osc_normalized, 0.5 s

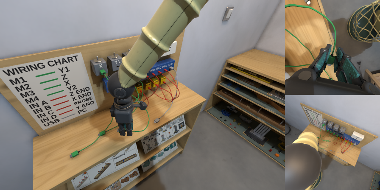R 587 -29 922, 0 0 -100, -81 58 0, 19. Camera 278 96 1387, 64 -42 -64, -55 -84 1

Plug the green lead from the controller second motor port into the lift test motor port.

[-0.047, -0.501, 0.085, 0.003, -0.007, -0.492, 1.00]
